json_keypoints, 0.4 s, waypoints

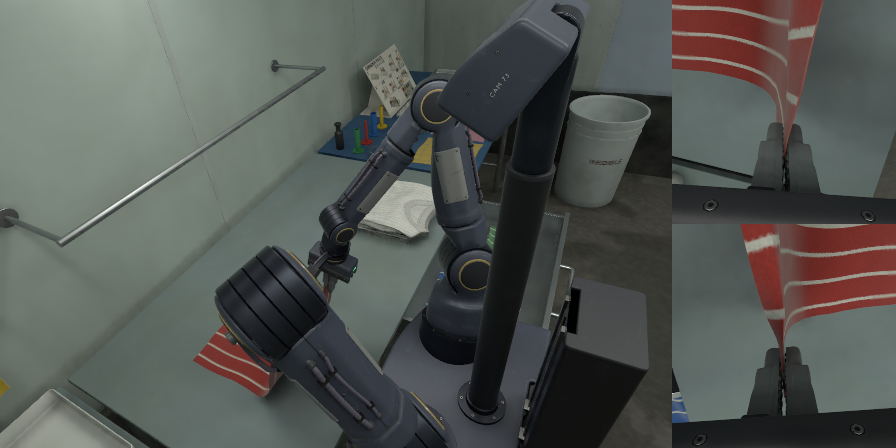R 379 -129 1012, 23 0 -97, 97 0 23, 3. L 379 107 1013, 23 1 -97, -97 0 -23, 2. Base. Camera -48 461 1772, 43 -66 -61, -88 -47 -11
{"right": {"points": [351.0, -128.9, 1128.9, 367.6, -129.4, 1009.5, 389.9, -129.5, 1014.8]}, "left": {"points": [351.8, 105.6, 1129.9, 368.8, 106.5, 1010.6, 390.2, 106.5, 1015.7]}, "base": [0.0, 0.0, 0.000]}

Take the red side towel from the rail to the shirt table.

{"right": {"points": [294.8, -128.7, 1069.6, 303.3, -129.2, 949.2, 328.4, -129.2, 953.7]}, "left": {"points": [294.6, 106.4, 1070.3, 304.9, 107.3, 950.3, 324.8, 107.3, 953.7]}, "base": [0.2, 0.1, 0.000]}
